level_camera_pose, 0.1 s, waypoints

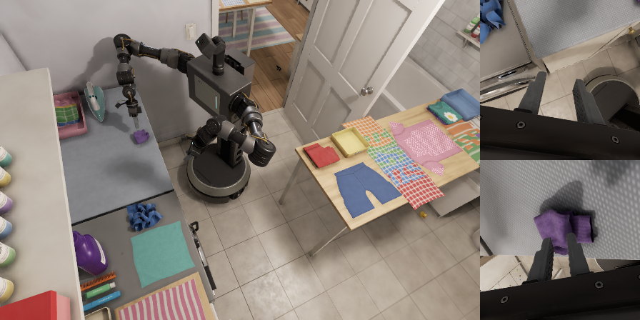R -511 1322 1111, 14 86 -50, -23 52 82, 20. L -163 1168 802, -50 87 -1, 14 9 99, 38. Base. Camera 2238, 8 83 56, 100 -9 0
R372830528514586450477552582020 L459792450450587499514509599038 B500500500

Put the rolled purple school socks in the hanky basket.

R373829527513589457473545585049 L459792450450587500514509599038
